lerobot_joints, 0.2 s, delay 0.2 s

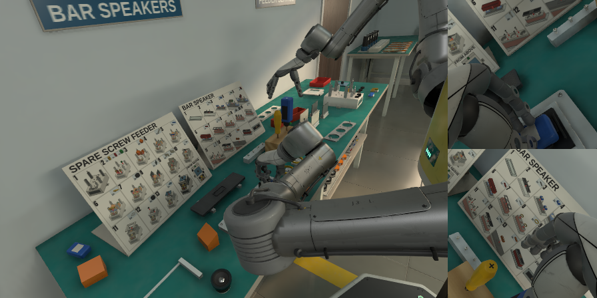R joints -2 147 -34 131 46 0 87, 480 -473 254, 0 0 -100, 100 0 0, 104, tips 9 -10 133, 25 112 135, 7 113 135, -11 113 131. L joints 72 18 -86 117 29 -87 95, 498 -149 54, 3 -1 -100, -93 37 -3, 12, tips 16 -36 134, 25 -63 135, 7 -64 135, -11 -43 71. Torso joints 623. Base. Camera 400 510 565, 32 -81 -49, -95 -30 -11
{"right_j1.pos": -1.6, "right_j2.pos": 146.7, "right_j3.pos": -34.0, "right_j4.pos": 131.3, "right_j5.pos": 46.1, "right_j6.pos": -0.3, "right_j7.pos": 87.5, "right_grip.pos": 100, "right_thumb_x.pos": 8.8, "right_thumb_y.pos": -9.9, "right_thumb_z.pos": 133.1, "right_index_x.pos": 24.9, "right_index_y.pos": 112.2, "right_index_z.pos": 134.9, "right_middle_x.pos": 6.5, "right_middle_y.pos": 112.7, "right_middle_z.pos": 135.3, "right_ring_x.pos": -11.4, "right_ring_y.pos": 113.1, "right_ring_z.pos": 131.4, "left_j1.pos": 71.7, "left_j2.pos": 18.0, "left_j3.pos": -86.5, "left_j4.pos": 116.6, "left_j5.pos": 29.3, "left_j6.pos": -87.3, "left_j7.pos": 94.7, "left_grip.pos": 11, "left_thumb_x.pos": 16.1, "left_thumb_y.pos": -35.9, "left_thumb_z.pos": 134.3, "left_index_x.pos": 25.4, "left_index_y.pos": -63.3, "left_index_z.pos": 135.1, "left_middle_x.pos": 6.7, "left_middle_y.pos": -64.4, "left_middle_z.pos": 134.9, "left_ring_x.pos": -10.7, "left_ring_y.pos": -43.3, "left_ring_z.pos": 71.3, "t1.pos": 623.0, "forward.pos": 0.0, "left.pos": 0.0, "turn_left.pos": 0.0}

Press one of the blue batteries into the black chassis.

{"right_j1.pos": -1.3, "right_j2.pos": 146.9, "right_j3.pos": -34.2, "right_j4.pos": 131.4, "right_j5.pos": 46.1, "right_j6.pos": -0.2, "right_j7.pos": 87.5, "right_grip.pos": 100, "right_thumb_x.pos": 8.8, "right_thumb_y.pos": -9.9, "right_thumb_z.pos": 133.1, "right_index_x.pos": 24.9, "right_index_y.pos": 112.2, "right_index_z.pos": 134.9, "right_middle_x.pos": 6.5, "right_middle_y.pos": 112.7, "right_middle_z.pos": 135.4, "right_ring_x.pos": -11.4, "right_ring_y.pos": 113.0, "right_ring_z.pos": 131.4, "left_j1.pos": 72.1, "left_j2.pos": 18.1, "left_j3.pos": -85.8, "left_j4.pos": 117.2, "left_j5.pos": 30.3, "left_j6.pos": -88.0, "left_j7.pos": 94.5, "left_grip.pos": 18, "left_thumb_x.pos": 16.6, "left_thumb_y.pos": -36.4, "left_thumb_z.pos": 133.3, "left_index_x.pos": 26.8, "left_index_y.pos": -74.5, "left_index_z.pos": 136.4, "left_middle_x.pos": 6.7, "left_middle_y.pos": -70.4, "left_middle_z.pos": 135.3, "left_ring_x.pos": -10.7, "left_ring_y.pos": -43.3, "left_ring_z.pos": 70.7, "t1.pos": 622.8, "forward.pos": 0.0, "left.pos": 0.0, "turn_left.pos": 0.0}
